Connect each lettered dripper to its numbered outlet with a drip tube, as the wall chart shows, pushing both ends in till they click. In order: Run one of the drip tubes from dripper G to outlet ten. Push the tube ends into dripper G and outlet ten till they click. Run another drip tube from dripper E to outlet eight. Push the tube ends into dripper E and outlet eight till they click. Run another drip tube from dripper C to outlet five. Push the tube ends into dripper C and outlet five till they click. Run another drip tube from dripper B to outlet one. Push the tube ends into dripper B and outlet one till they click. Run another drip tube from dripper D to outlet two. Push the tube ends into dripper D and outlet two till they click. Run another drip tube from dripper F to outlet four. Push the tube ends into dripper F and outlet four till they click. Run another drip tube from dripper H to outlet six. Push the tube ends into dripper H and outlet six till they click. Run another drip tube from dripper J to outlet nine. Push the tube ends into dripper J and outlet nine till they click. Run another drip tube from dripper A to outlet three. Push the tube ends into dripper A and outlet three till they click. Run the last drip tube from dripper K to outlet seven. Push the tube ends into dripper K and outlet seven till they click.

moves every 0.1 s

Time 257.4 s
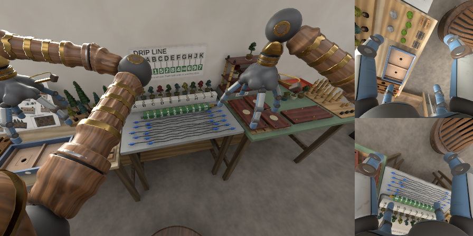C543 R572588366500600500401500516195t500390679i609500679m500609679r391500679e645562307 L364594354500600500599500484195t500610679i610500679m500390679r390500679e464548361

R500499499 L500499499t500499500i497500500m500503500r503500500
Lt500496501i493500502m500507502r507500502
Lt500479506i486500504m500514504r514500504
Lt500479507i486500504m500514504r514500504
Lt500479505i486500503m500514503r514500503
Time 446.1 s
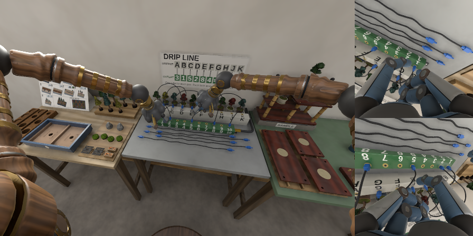C543 R532638417470591528434459563000t500533625i522500679m500473567r478500679e625552324 L473644405522591534450541424000t500467625i522500679m500527567r478500679e379528337

R524496471488492488500 L485491490486516509500e498506501
R526497469487491486500 L484494489485518511500e492526506
R527499468487490485500 L482497489485519513500e499527511
R527501467487490484500t500501496 L482498490486519514500t500499496e512515515
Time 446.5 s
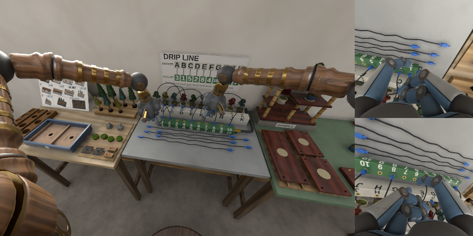C543 R545638404487599509420484558000t500533625i522500679m500473567r478500679e625544323 L465643399512599510426516435000t500467625i522500679m500527567r478500679e376533337

R527503466488490484500t500501495 L484499490487520515500t500499495e520505517
R526504467488490483500t500501496 L484501490488520516500t500499496e525501518
R525507468489490483500 L484503491490519517500e529500519
R523508470490490482500t500502497 L485505492491519518500t500498497e533500520
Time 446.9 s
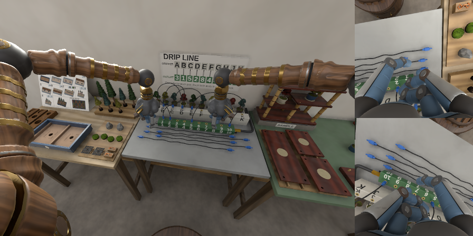C543 R557640389511599493412513546000t500533625i522500679m500473567r478500679e621538324 L456644395489599493410488459000t500467625i522500679m500527567r478500679e384533343

R521510471490491482500t500502497 L486507493492519519500e531508521
R519512473491491482500 L487509494494519519500e527517521
R517514474492490481500 L488512494495519519500
R515515475493490481500 L490513494497520520500
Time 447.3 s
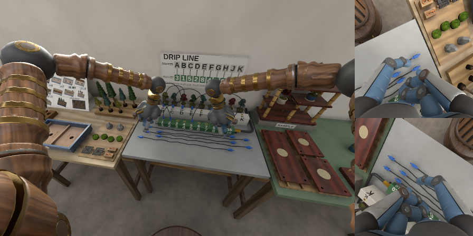C543 R566646377538591485414541530000t500533625i522500679m500473567r478500679e614536328 L449648392461592492409460488000t500467625i522500679m500527567r478500679e395536350

R513516478493490481500t500501496 L493515494499520520500t500499496
R510518481494490481500t500501495 L495516494500520520500t500499495
R506521484495491481500t500501496e464516520 L497519494501518520500t500499496
R504524486496493482500e461520521 L499522495502515519500e544516517
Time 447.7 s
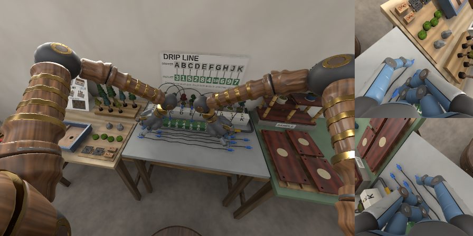C543 R571654370563576485425565515000t500533624i522500679m500473567r478500679e602539334 L446655391436577506424436511000t500467624i522500679m500527567r478500679e409539356

R501524490497495486500t500502497 L501522495502510514500t500498497e536518514
R497522494t500502497 L503520496e520518509
R497515497 L503515497
R498506498 L502506498
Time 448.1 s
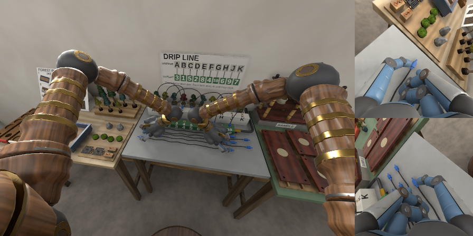C543 R571662368570570486431571511000t500533625i522500679m500473567r478500679e593547339 L446663390430571511431429515000t500467625i522500679m500527567r478500679e419545360

hold
Rt500501496 Lt500499496
Rt500501495 Lt500499495
Rt500501496 Lt500499496
hold
R500500500t500502497 Lt500498497
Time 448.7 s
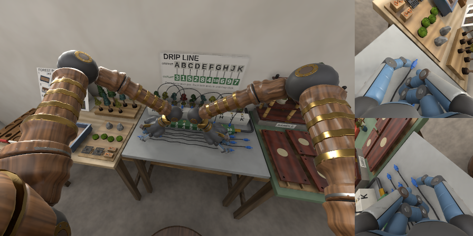C543 R571662368570570486431571511000t500533625i522500679m500473567r478500679e593547339 L446663390430571511431430515000t500467625i522500679m500527567r478500679e419545360

Rt500502497
hold
hold
R502501499
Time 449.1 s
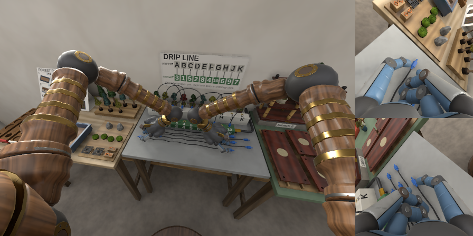C543 R571662368570570486431571511000t500533625i522500679m500473567r478500679e593547339 L446663390430571511431430515000t500467625i522500679m500527567r478500679e419545360

R511509498500499500500t500501496 L498501500t500499496
R517515497t500501495 L496503502t500499495
R512513496t500501496 L496504502t500499496
R504508496 L496503501
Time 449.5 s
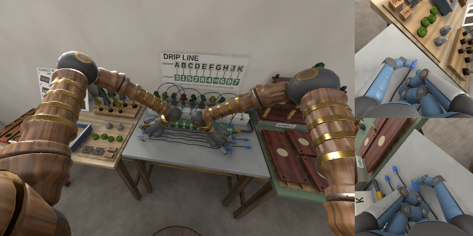C543 R575667367570570486431571511000t500533624i522500679m500473567r478500679e596550339 L445664391430571511431430515000t500467624i522500679m500527567r478500679e418546360

R500503494501502500500t500502497 L495503501501501500500t500498497
R499500491501504500500 L495504502
R499500493 L495504502
L496504501
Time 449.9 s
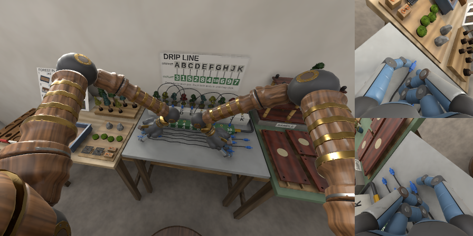C543 R575668365570570485431571513000t500533625i522500679m500473567r478500679e597551339 L443666392430571512431429515000t500467625i522500679m500527567r478500679e417547360

R501501502 L498506500
R501502504t500501496r500501500 L500508499t500499496
R501503502t500501495 L500507499t500499495
R500504499t500501496 L500505499t500499496
